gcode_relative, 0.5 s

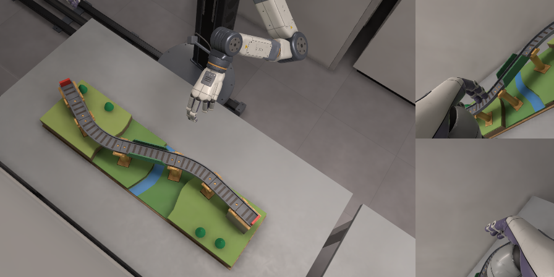R 483 -15 1172, 37 93 -4, 90 -37 -22, 96, tips 15 -12 123, 21 106 124, 4 106 125, -13 107 122, -28 104 102. L 447 425 1000, 18 18 -97, -95 -24 -22, 70, tips 15 -4 124, 24 -89 125, 6 -89 125, -10 -40 66, -22 -39 60. Base. Camera 889 782 2033, -34 -24 -91, -70 71 8

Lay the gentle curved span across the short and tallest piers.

M2
